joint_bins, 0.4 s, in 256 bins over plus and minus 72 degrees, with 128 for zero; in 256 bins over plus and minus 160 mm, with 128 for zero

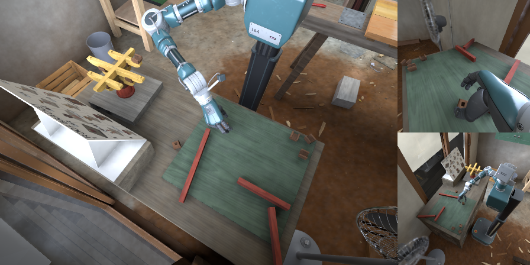R joints 62 45 -88 114 77 -33 32, 403 59 915, -39 42 -82, 74 67 0, 52, tips 15 13 124, 23 80 125, 6 80 125, -10 40 66, -21 39 59. Torso joints 744. Base. Camera 855 235 1707, -38 -28 -88, -58 81 0

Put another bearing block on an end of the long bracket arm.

124 129 126 123 132 132 117 138 128 128 128 128 128 128 128 128 128 128 128 128 128 128 128 128 128 128 128
